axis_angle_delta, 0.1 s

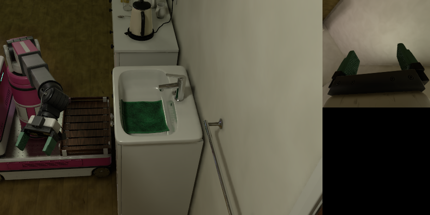R 180 -1044 1258, -34 -89 -31, 90 -40 17, 91. Camera 428 -1887 2227, 13 72 -69, 99 -12 7

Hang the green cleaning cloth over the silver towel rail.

position: 2.1 3.1 -1.5; rotation: -0.19 -0.98 0.00 15.6; gripper: 8.8
